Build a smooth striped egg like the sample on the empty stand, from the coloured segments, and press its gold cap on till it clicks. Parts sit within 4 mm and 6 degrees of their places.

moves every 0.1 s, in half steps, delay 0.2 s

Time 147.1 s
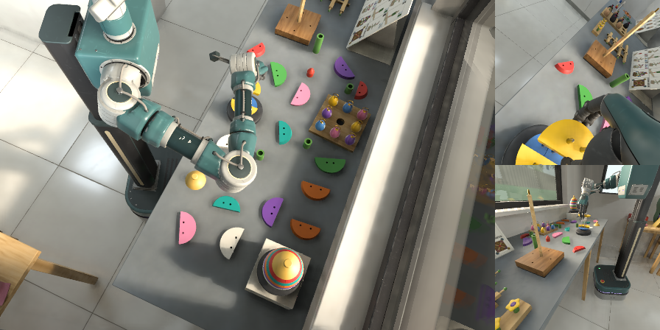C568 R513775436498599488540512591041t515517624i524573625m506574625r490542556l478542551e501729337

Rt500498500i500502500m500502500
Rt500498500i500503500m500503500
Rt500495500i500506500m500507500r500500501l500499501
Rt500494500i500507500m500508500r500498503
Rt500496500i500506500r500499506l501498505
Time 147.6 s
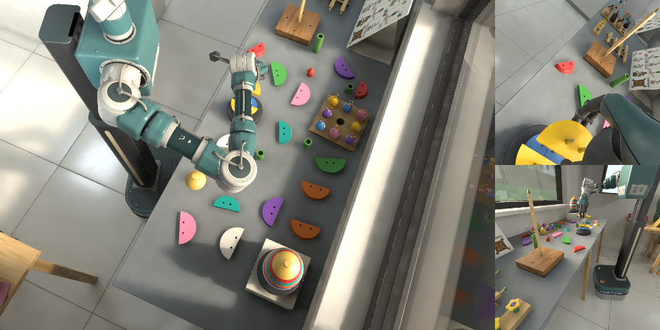C568 R513775436498599488540512591048t515514624i524577625m506577625r490542556l478542551e501729337

Rr500499504l500499503
Rr500500503l501499506
Rr500500502
Rr500500502l501499504
Rr500500502
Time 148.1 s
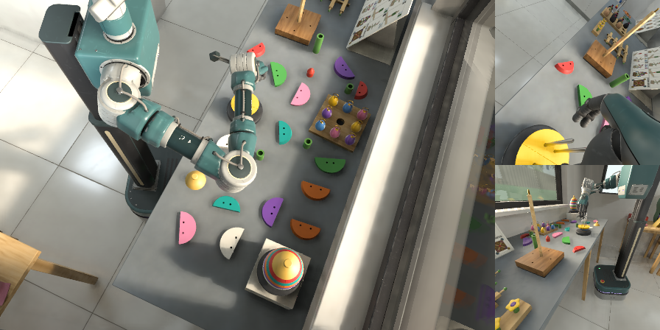C568 R513775436498599488540512591060t514510624i524584625m506584625r490540562l478540557e501729337

Rr500500502
Rr500500502
Rr500500502
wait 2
R496488502t501497500i500503500m500503500
R496472502
R499454503i500503500
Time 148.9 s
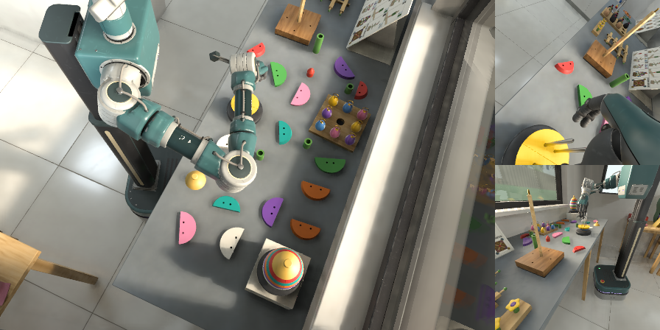C568 R513775436498599488540512591060t514510624i524584625m506584625r490540566l479539559e501728337

R499444503500502500500
R511446506502512499500t500499500
R524460509502522499500e510472508
R533478509500530500500
R538492511502534499500
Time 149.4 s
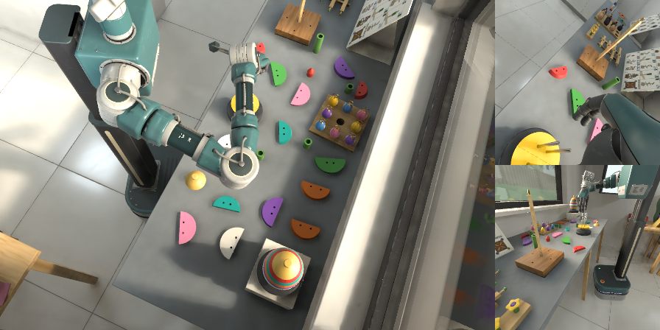C568 R514763437498599489544511589065t515507624i524587625m506587625r490540566l479539559e503723338

R541500512502536499500
R538500511502536499500
R538500511501536497500
R540500510501536497500
R540500510501536497500
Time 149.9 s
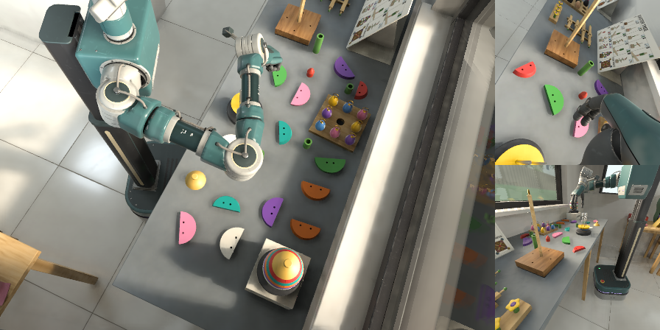C568 R526760439494600492572509569066t515506624i524587625m506587625r490540566l479539559e506721344

R540500510501536497500
R538500511501536497500
R538502511501536497500
R537510509501536497500
R538518511501536497500
